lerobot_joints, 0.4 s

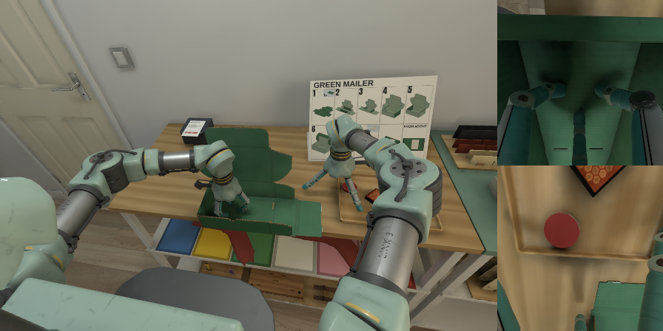R joints 90 29 -108 55 -110 91 25, 637 -295 835, 0 -7 -100, -90 43 -3, 142, tips 0 -109 127, 92 54 133, -92 53 133. L joints 82 18 -94 87 -128 98 72, 524 48 817, 1 -1 -100, 84 54 0, 45, tips 0 32 146, 25 -15 146, -26 -16 146. Torso joints 324. Base. Camera 38 -189 1506, 69 22 -69, 20 -97 -11
{"right_j1.pos": 90.2, "right_j2.pos": 28.6, "right_j3.pos": -108.4, "right_j4.pos": 55.4, "right_j5.pos": -110.3, "right_j6.pos": 91.2, "right_j7.pos": 24.9, "right_grip.pos": 100, "right_thumb_x.pos": 0.0, "right_thumb_y.pos": -109.5, "right_thumb_z.pos": 127.1, "right_index_x.pos": 92.3, "right_index_y.pos": 53.6, "right_index_z.pos": 132.6, "right_middle_x.pos": -92.1, "right_middle_y.pos": 53.5, "right_middle_z.pos": 132.7, "left_j1.pos": 81.8, "left_j2.pos": 17.6, "left_j3.pos": -94.5, "left_j4.pos": 86.5, "left_j5.pos": -128.0, "left_j6.pos": 98.2, "left_j7.pos": 72.2, "left_grip.pos": 32, "left_thumb_x.pos": 0.0, "left_thumb_y.pos": 31.5, "left_thumb_z.pos": 146.2, "left_index_x.pos": 25.4, "left_index_y.pos": -14.5, "left_index_z.pos": 145.6, "left_middle_x.pos": -26.2, "left_middle_y.pos": -16.4, "left_middle_z.pos": 146.3, "t1.pos": 324.0, "forward.pos": 0.0, "left.pos": 0.0, "turn_left.pos": 0.0}

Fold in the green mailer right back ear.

{"right_j1.pos": 90.9, "right_j2.pos": 25.0, "right_j3.pos": -109.8, "right_j4.pos": 61.7, "right_j5.pos": -113.8, "right_j6.pos": 92.3, "right_j7.pos": 35.9, "right_grip.pos": 100, "right_thumb_x.pos": 0.0, "right_thumb_y.pos": -109.5, "right_thumb_z.pos": 127.1, "right_index_x.pos": 95.9, "right_index_y.pos": 55.4, "right_index_z.pos": 127.8, "right_middle_x.pos": -95.3, "right_middle_y.pos": 55.4, "right_middle_z.pos": 128.4, "left_j1.pos": 80.8, "left_j2.pos": 17.4, "left_j3.pos": -95.2, "left_j4.pos": 86.5, "left_j5.pos": -128.4, "left_j6.pos": 97.9, "left_j7.pos": 72.5, "left_grip.pos": 43, "left_thumb_x.pos": 0.0, "left_thumb_y.pos": 33.2, "left_thumb_z.pos": 147.0, "left_index_x.pos": 36.6, "left_index_y.pos": -29.0, "left_index_z.pos": 149.8, "left_middle_x.pos": -26.1, "left_middle_y.pos": -24.4, "left_middle_z.pos": 148.5, "t1.pos": 323.5, "forward.pos": -0.1, "left.pos": 0.0, "turn_left.pos": 0.0}
